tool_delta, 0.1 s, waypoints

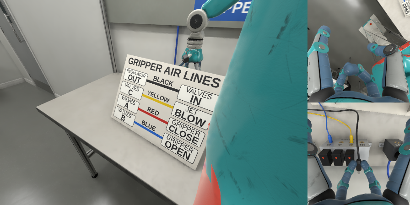R 161 235 529, 2 100 1, -24 -1 97, 96, tips 0 -95 109, 95 0 109, 0 14 125, -14 0 125. L -311 -191 57, 0 100 0, 54 0 84, 50, tips 0 32 123, 73 0 123, 0 -32 123, 17 0 79. Base. Head -57 35. Camera 411, 0 58 81, 100 0 0

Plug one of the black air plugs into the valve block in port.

R522494538501501500485t500499499i500500501m500488494r512500495 L500500499500500500501t500500500m500500500r500500500 B500500500 E502500
